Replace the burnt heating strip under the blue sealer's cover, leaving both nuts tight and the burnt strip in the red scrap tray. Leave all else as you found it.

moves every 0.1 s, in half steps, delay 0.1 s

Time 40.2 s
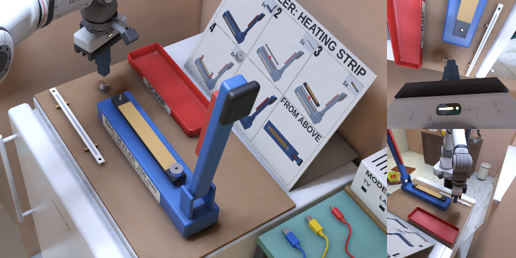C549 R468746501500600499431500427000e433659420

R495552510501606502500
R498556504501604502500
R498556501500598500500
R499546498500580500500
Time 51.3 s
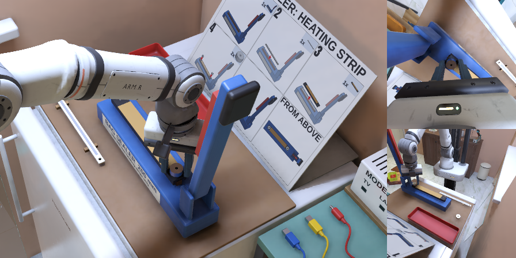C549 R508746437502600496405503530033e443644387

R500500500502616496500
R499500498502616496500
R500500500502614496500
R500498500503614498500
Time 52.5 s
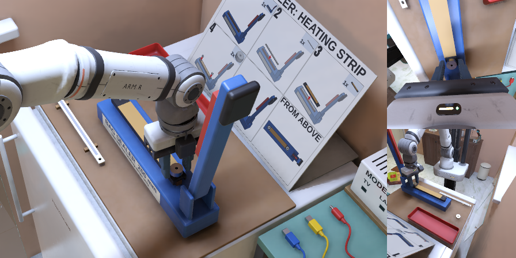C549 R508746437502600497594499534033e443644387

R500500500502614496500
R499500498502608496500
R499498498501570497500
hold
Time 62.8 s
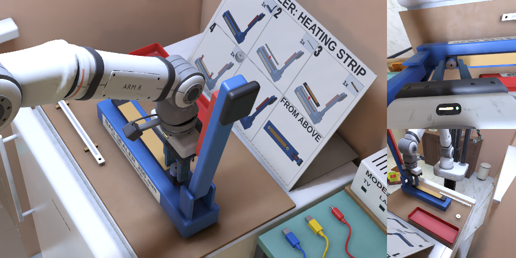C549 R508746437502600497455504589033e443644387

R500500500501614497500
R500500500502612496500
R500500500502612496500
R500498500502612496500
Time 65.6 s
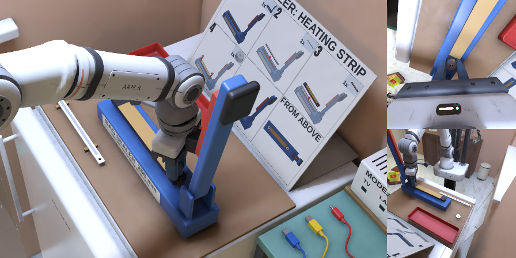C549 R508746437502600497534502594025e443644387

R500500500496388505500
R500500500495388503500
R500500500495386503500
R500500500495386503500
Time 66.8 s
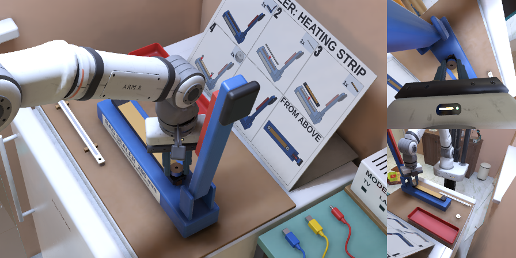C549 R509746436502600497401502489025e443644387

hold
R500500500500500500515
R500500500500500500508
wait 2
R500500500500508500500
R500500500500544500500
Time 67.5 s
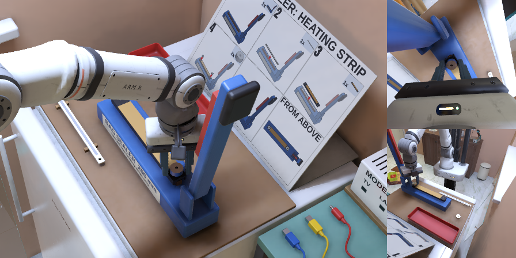C549 R509746436502600497401502489033e443644387

R500500500502586499500
R500500500502608496500
R500498500502612496500
R498498501502612496500
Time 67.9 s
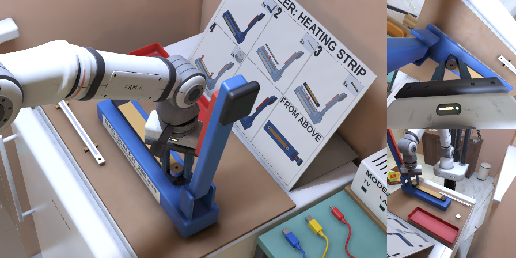C549 R509746436502600497408503539033e444644387

R500500500502612496500
R500500500502612496500
R500500500502612496500
R500500500502612496500
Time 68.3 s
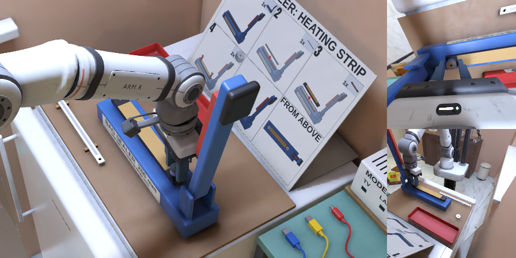C549 R508746437502600497464504593033e443644387

R500500500503612498500
R499500498503612498500
R499498498502614496500
R500498500502614496500
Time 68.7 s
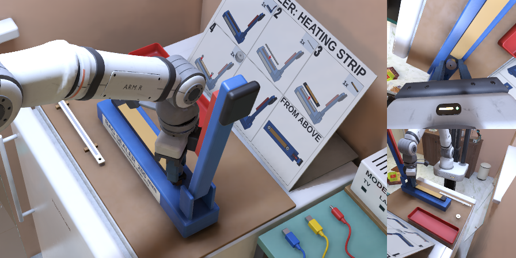C549 R508746437502600497542502591033e444644387

R500500500502612496500
R500500500502612496500
R498500501502612496500
R498498501502612496500
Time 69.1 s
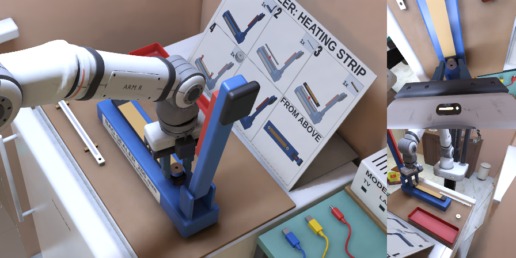C549 R508746437502600497595499532033e443644387

R500500500502604496500
R502500499502568499500
hold
R500500500500504500500
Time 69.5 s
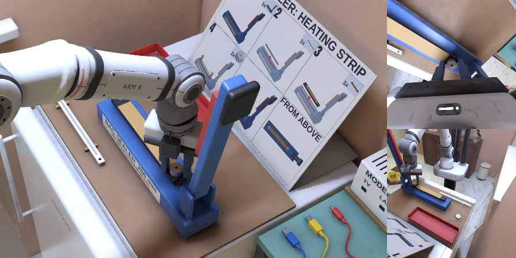C549 R508746437502600497593497465033e443644387

R498500501500500500467
hold
hold
hold
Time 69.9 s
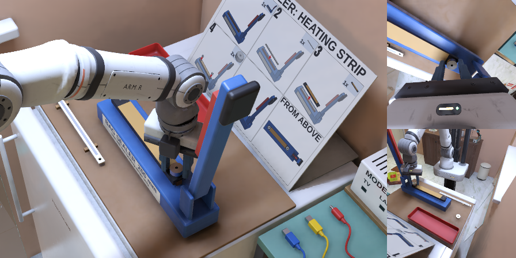C549 R508746437501600497593498462030e444644387

hold
hold
R499498498500492500500
R499500498500456500500
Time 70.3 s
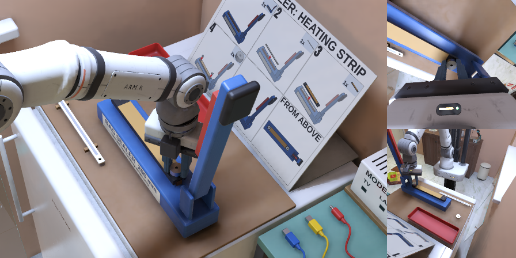C549 R509746437501600497593498463023e444644387

R499500498498414501500
R500500500498392504500
R500500500496388505500
R500500500498388504500
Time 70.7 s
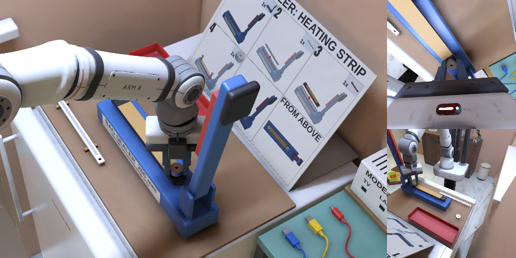C549 R508746437502600497599498512023e443644387

R500498500498386504500
R500498500496386505500
R500500500496388505500
R500498500496388505500
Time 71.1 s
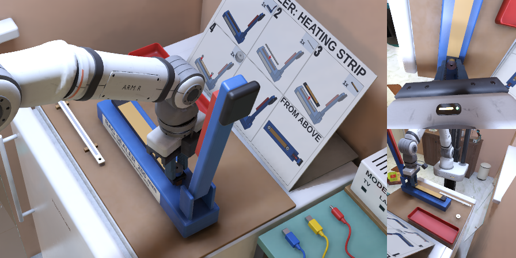C549 R508746437502600498559501580023e443643387

R500498500496388505500
R500498500495388503500
R500498500495388503500
R500498500495386503500
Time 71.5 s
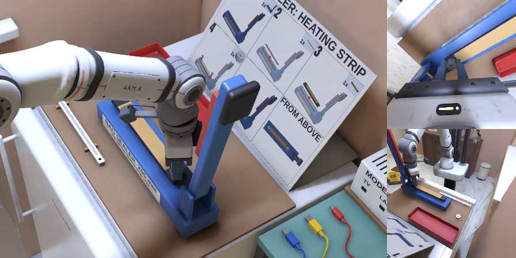C549 R508746437502600498484502599023e443643387

R500498500495386503500
R500500500497388502500
R500500500497388502500
R500500500497388502500
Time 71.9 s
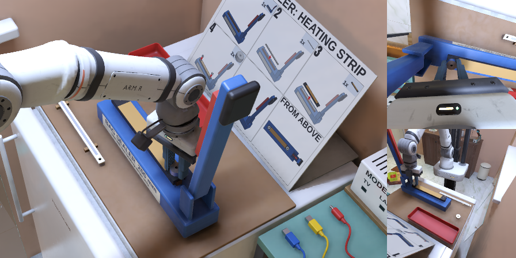C549 R509746436502600498417503556023e443644387

R500500500495394503500
R500500500497432502500
R500500500498474501500
R500500500500496500500
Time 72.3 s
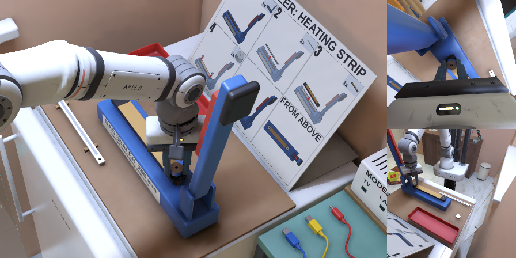C549 R509746436502600497400502491023e444644387

hold
R500500500500500500515
R500500500500500500510
hold
hold
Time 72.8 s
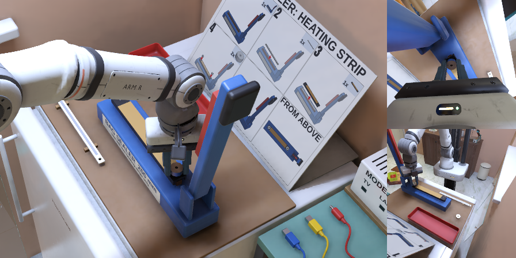C549 R509746436502600497401502489024e443644387

R500500500500508500500
R500500500502544499500
R500500500501584497500
R499500498501606497500
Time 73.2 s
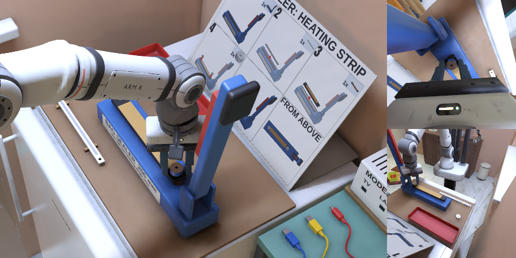C549 R509746437502600497400502501033e444644387

R500498500502610496500
R500498500502610496500
R500498500502610496500
R500500500502612496500
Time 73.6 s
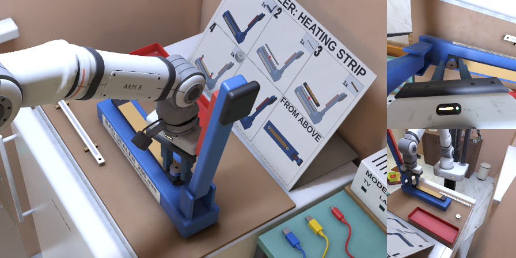C549 R509746436502600497429504570033e443644387

R500500500502612496500
R500500500502610496500
R500500500503610498500
R500500500503610498500
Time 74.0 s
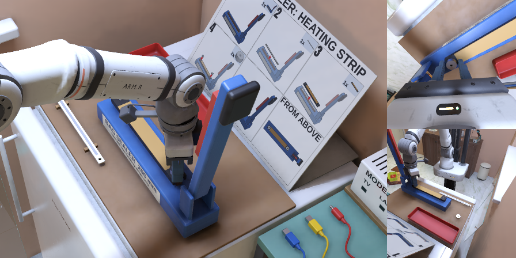C549 R508746437502600496501504600033e444644387

R500498500502610496500
R498498501502610496500
R498500501502612496500
R499500498502612496500
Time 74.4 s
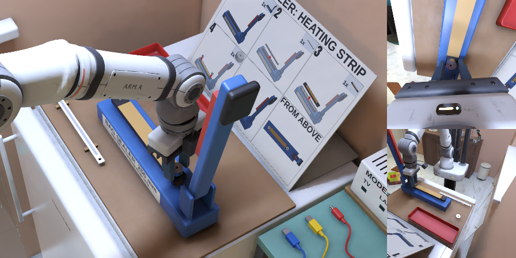C549 R508746437502600497572501570033e443644387

R502500499502610496500
R500500500502610496500
R500500500502604496500
R500498500502566499500
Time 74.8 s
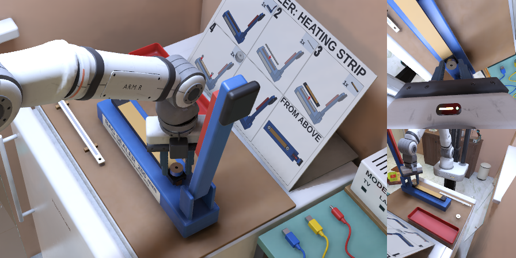C549 R509746437502600497600498497033e444644387

R500498500500526500500
hold
R500500500500500500467
hold
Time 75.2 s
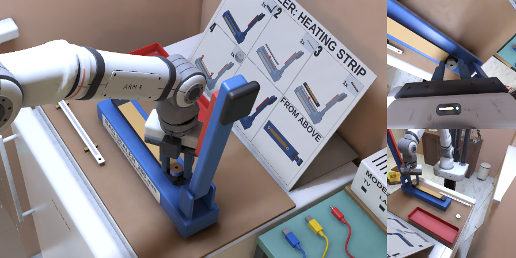C549 R509746437502600497595498468033e444644387

hold
hold
hold
hold
